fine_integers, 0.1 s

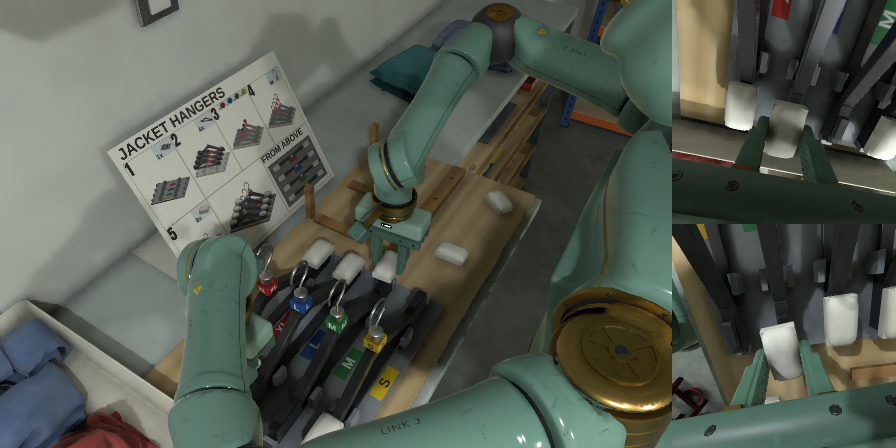R 412 -9 100, 0 0 -100, 100 9 0, 33. L 491 289 107, 1 0 -100, -100 -1 -1, 33. Base. Camera 132 580 807, 40 -60 -69, -84 -54 -1
41179,-932,10035,-21191,-23176,76,3280,49061,28888,10673,-22268,22037,-54,3281,0,0,0

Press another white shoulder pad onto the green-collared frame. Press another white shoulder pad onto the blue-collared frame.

41518,462,8985,-22097,-22338,-49,0,48073,29054,9214,-22169,22210,80,2311,16,15,2
